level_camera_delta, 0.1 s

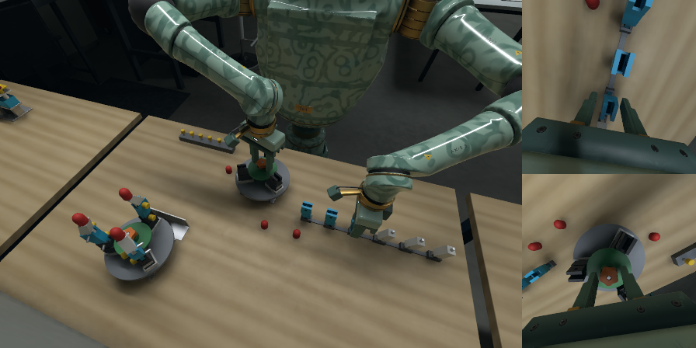R -5 505 440, 0 100 0, -77 0 64, 40. L 234 569 279, 0 100 -1, 34 1 94, 41. Base. Camera 615, -1 79 62, 100 2 0

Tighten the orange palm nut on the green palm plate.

R499500501500550500460 L500500500 B500500500
